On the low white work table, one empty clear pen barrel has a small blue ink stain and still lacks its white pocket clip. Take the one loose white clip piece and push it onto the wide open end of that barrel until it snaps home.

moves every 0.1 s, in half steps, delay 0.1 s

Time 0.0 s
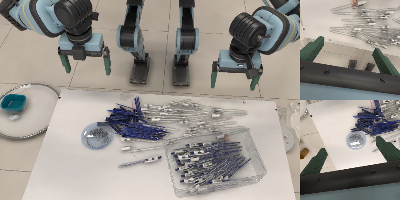C551 R453668415501600499600499491110e397644460 L562686415500600500400500510110e617660460

hold
R500506500 L500506500
R500520500e490502497 L500520500e498522499
R498536499e482510495 L501536498e499540497
R499542497e485520494 L499544497e499546497
R500540500e490524497 L500542500e497542501
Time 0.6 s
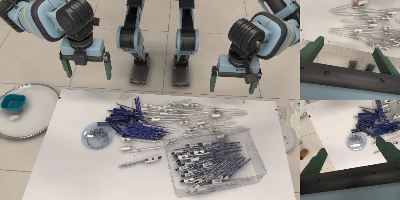C551 R453674415500600499600500491110e396645460 L562692414500600500400500510110e617664460

R501536503e491522500 L499536502e495538504
R501526503e493512501 L499526502e495528504
R500512500e495502502
R500504500
L500500500
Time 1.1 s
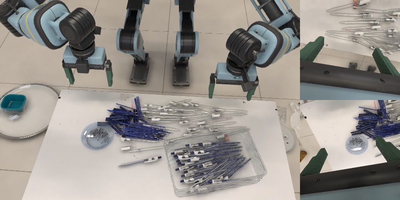C551 R453680415501600499600499491110e394649459 L562698415500600500400500510110e617672460

hold
hold
R505508491504510497495e503492495 L481502489499510502495e495492488
R512516479506522494483e506486490 L458506477495522504483e489482474
R518526467509536491500e511482483 L434508466492536507500e483470461
R524532461510546490489e520492481 L416508458490546510489e474462451
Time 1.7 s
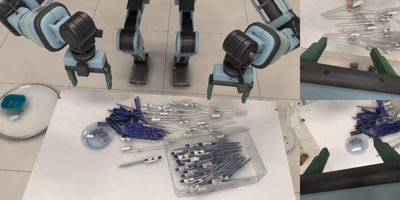C551 R455683412503600502598497480093e395647457 L556699411498600498402499521093e614669455

R525536455511550488500 L407510453489550512500e459476454
R525536455513550489489 L407510453489552512489e446494461
R528536454513552489500 L404510454489552512500
R528536454511550488489 L404510454489552512489
R525536455511550488500 L405510457489552512500
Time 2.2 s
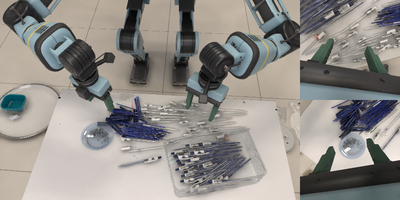C551 R462693400517598510577493437065e404651453 L532702399486599492423494563064e600666444

R526536453511550488488 L405510457489550512489
R527536451511550488500 L405510457489550512500
R527536451511550488489 L405510457489552512489
R527536451511552488500 L405510457486552513500
R526534453510550490496 L409510459488550514496
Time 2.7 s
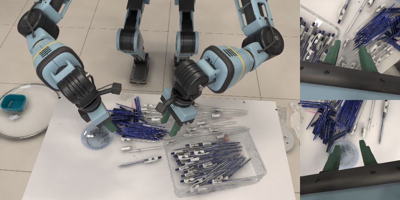C551 R468701389531594511544496410038e413655450 L509705388473596492457495590038e584664438

R519524465507538492500 L430508470491538509500
R513516477503522495500 L455504482494524506500
R504506489502510497500 L480500491
L493500496
R500500500
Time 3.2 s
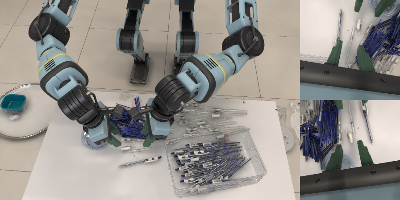C551 R473707381540591507516501401034e420657448 L494706380465593495485500599034e570661435

hold
hold
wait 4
R508512502500500500494 L510516506500502500493
R516524504500498500489 L521534512500502500488
R519534506 L524546514
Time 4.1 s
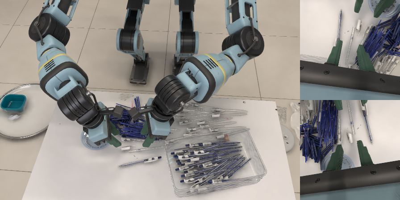C551 R474709381540591507516500401023e421658448 L495709381465593495486500599026e572664436

R513536505 L517548510e521518512
R508538502 L510552506
R503538502 L504550500
R502530501 L500538500
R498518499 L500522500
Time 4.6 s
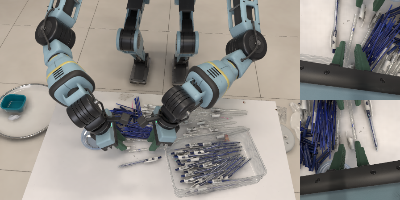C551 R477719382540591507517500401023e424661449 L498722383465593495486500599022e573668439

hold
hold
R500500500
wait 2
L500502500
L500504500
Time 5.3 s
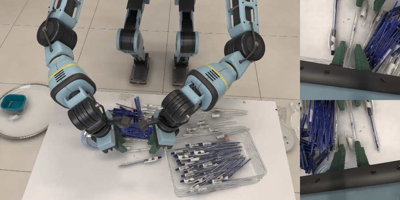C551 R477720382540591507517500401023e425662449 L499724383465593495486500599022e573669439

L500506500
L500506500
L500506500
L500504500
L500504500
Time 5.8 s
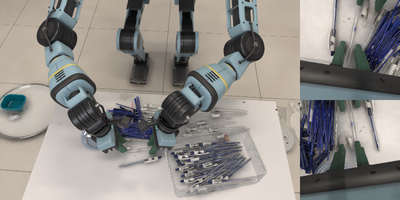C551 R477720382540591507517500401023e425662449 L499725383464593495486500599022e573669439

L500504500500502500478
L500504500
L499502502500500500500
L499504502
hold
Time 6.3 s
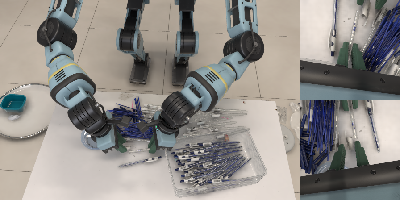C551 R477720382540591507517500401023e425662449 L499725383464593495487500599009e573669439

hold
hold
hold
L502488501
L503474502
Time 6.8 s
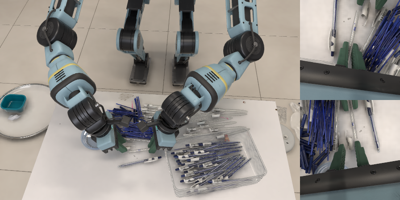C551 R477720382540591507517500401023e425662449 L499725383465593495487500599009e573669439

R506506501 L504466500
R512512502 L503472499
R511514501 L503484499
R504512500 L500494500
R500508500
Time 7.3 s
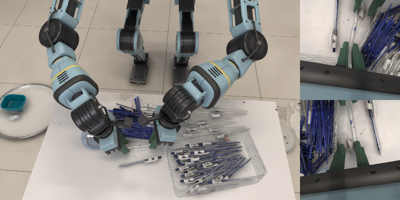C551 R478723382540591507517500401023e427662449 L499719383464593495486500599009e575667438

hold
R500500500
hold
hold
hold
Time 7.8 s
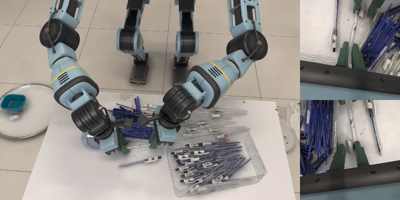C551 R478723382540591507517500401023e427663449 L499719383464593495486500599009e575667438

hold
hold
hold
hold
hold
hold
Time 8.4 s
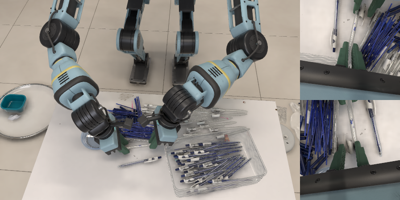C551 R478723382540591507517500401023e427663449 L499719383464593495486500599009e575667438

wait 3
R500502500
R500504500
R500506500
R500506500
hold
hold
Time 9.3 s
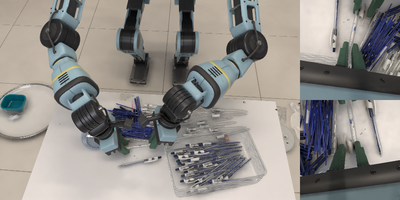C551 R478724382540591507517500401022e427663449 L499719383464593495486500599009e575667438

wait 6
R500504500500500500497
hold
R499504502500500500497
hold
R501504503502500501497
hold
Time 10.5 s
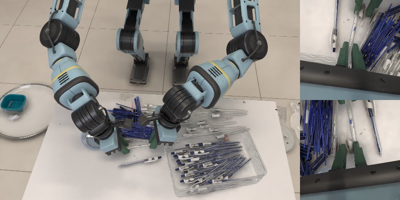C551 R478724382540591506517499401016e427663449 L499719383464593495486500599009e575667438

hold
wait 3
R491496500 L499492502
R482484499 L499484506
R479468493500502500500 L497480514
R483462489500504500500 L496482520
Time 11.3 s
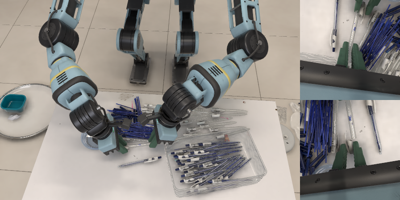C551 R476721382540591507517500401016e425661449 L499717384464593495486500599009e576667438

R491466488500504500500 L496488520
R498478492501504498500 L498494515
R503490495 L500498509
hold
hold
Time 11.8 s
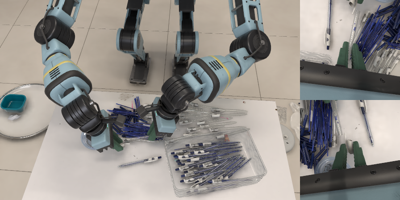C551 R475715379541591506514500401016e424659448 L498714388464593495486500599009e577668439

hold
R499498502
R500498509499500502500
R500498516498500503500
R503496520498500503500
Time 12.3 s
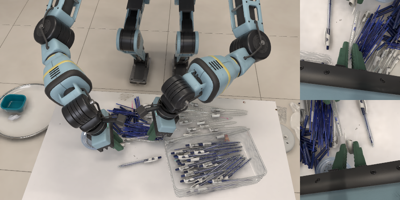C551 R474715381540591506514500401016e422660449 L498714388464593495486500599009e577668439

R503496520500500504500
R507496513
R509494505
R509494500
R507496499
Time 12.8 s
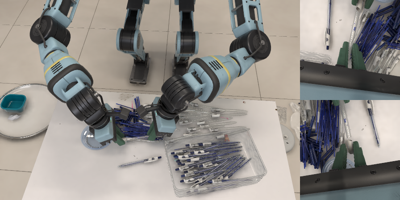C551 R476714384538592505514500401016e419660450 L498714388464593495486500599009e577668439

R504498500
R504498500
hold
R502498501
R502498501
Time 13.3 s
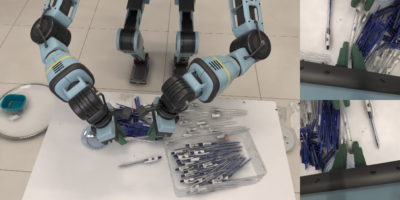C551 R477713384538592505514500401016e420660449 L498714388464593495487500599009e577668439

R502498501
R503498499
R504498500
R504500500
R506502501
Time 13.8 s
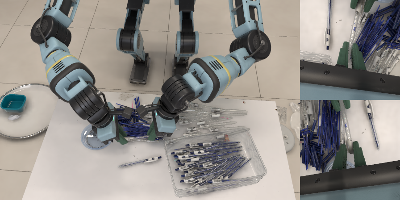C551 R478713384538592505514500401016e420660449 L498714388464593495487500599009e577668439

hold
hold
hold
R511500501500500500496
R521500503
R526500503
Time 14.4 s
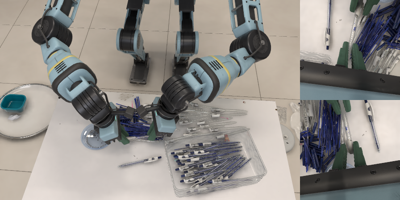C551 R481713384538592505514500401016e422660449 L498714388464593495487500599009e577668439

R523500504500500500505
R519500503
R514500503
R511498501
R511498501 L496500500
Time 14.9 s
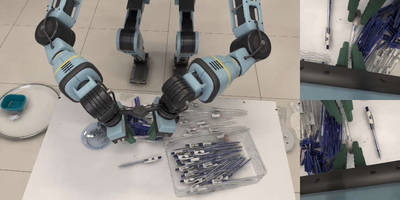C551 R484713385537593505513500401015e424660448 L499714388465593496487500599009e578668439

R506498501
R502498501
R495498502
R491498500
R493500501
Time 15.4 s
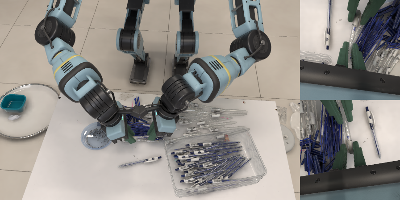C551 R484713385538592505514500401015e424660448 L498714388464593495487500599009e577668439

R496500500
hold
hold
R496500500499500502515
R497500501499500502513
hold
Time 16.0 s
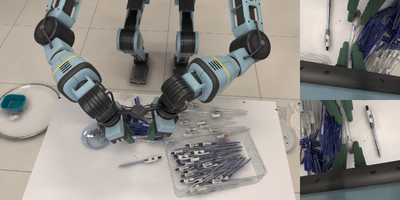C551 R483713385538593505514499401029e423660449 L498714388464593495486500599009e577668439

R500500500
R492490498
R477472496
R464454494 L499502493
R459444496 L500508484
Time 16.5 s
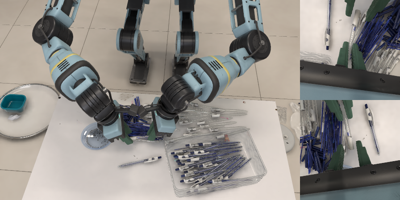C551 R480709384537593505514499401028e419658449 L498714388464593495486500599009e577668439

R457436495 L498516478499500502500
R457434495 L498524478
R459432496 L498532483499500502500
R459432496 L499538490
R464440494 L500534496
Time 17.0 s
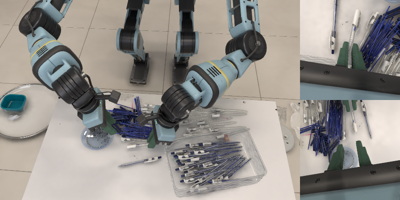C551 R468691383538593504514499401028e412650448 L498721383463593495487500599009e573669439

R475458495 L500524500
R485476498 L500512500
hold
R500498500
hold
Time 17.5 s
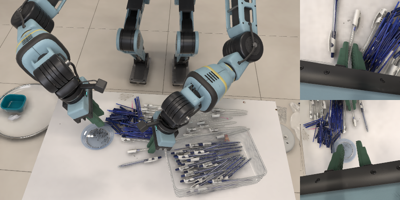C551 R464683382538593505514499401028e410647448 L498725383463593495487500599009e572670440

hold
L500500500500500500515
hold
hold
hold
L500490500
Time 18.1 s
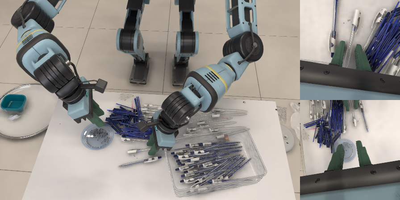C551 R464683382538593505514499401028e410647448 L498725383463593495487500599024e572670440

L500474500
L500448500
L500422500e516470484
L500404500e516460479
L500400500
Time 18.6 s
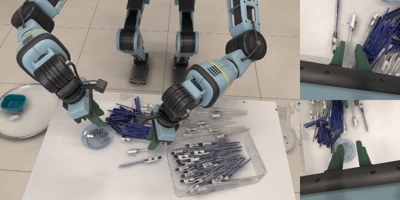C551 R464683382538593505514499401028e410647448 L498712382463593494486501599024e575664436

L499408502
L500426500
L500452500
L499478502
hold
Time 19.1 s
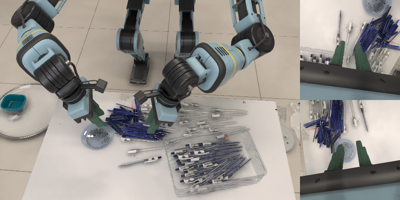C551 R464683382538593505514499401028e410647448 L498693383463593495486500599024e576658433

hold
hold
hold
hold
hold
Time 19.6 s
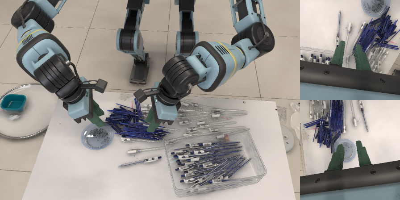C551 R464683382538593505514499401028e410647448 L498692383463593495486500599024e576657433

hold
hold
hold
hold
hold
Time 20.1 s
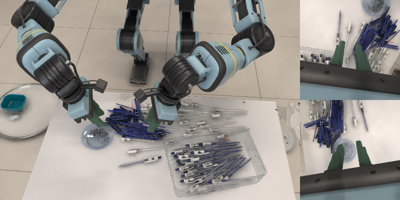C551 R464683382538593505514499401028e410647448 L498692383463593495486500599024e576657433

done
